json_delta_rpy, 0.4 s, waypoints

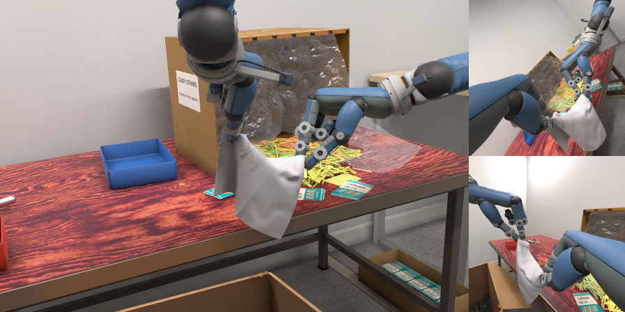R 461 318 160, 2 63 -77, 80 45 39, 0, tips 26 58 199, 31 82 200, 11 72 101, -19 69 90. L 453 484 251, 46 -7 -89, -68 61 -40, 0, tips 26 -60 199, 31 -85 201, 11 -71 104, -19 -68 92. Camera -400 870 473, 87 -39 -29, -42 -90 -6

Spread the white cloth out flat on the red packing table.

{"right": {"position": {"x": -12.2, "y": 8.3, "z": -12.3}, "rotation": {"roll": -3.5, "pitch": -5.5, "yaw": -4.8}, "thumb": {"thumb_x": 1.1, "thumb_y": 13.0, "thumb_z": -3.5}, "index": {"index_x": 2.2, "index_y": -10.0, "index_z": -3.7}, "middle": {"middle_x": 0.0, "middle_y": -0.2, "middle_z": 0.2}, "ring": {"ring_x": 0.0, "ring_y": -0.7, "ring_z": 0.1}}, "left": {"position": {"x": -15.9, "y": 35.4, "z": -63.7}, "rotation": {"roll": -6.7, "pitch": 3.3, "yaw": 16.8}, "thumb": {"thumb_x": 1.2, "thumb_y": -8.8, "thumb_z": -2.4}, "index": {"index_x": 1.3, "index_y": 9.3, "index_z": -2.8}, "middle": {"middle_x": 0.0, "middle_y": 0.5, "middle_z": 0.3}, "ring": {"ring_x": 0.0, "ring_y": 0.0, "ring_z": 0.6}}}
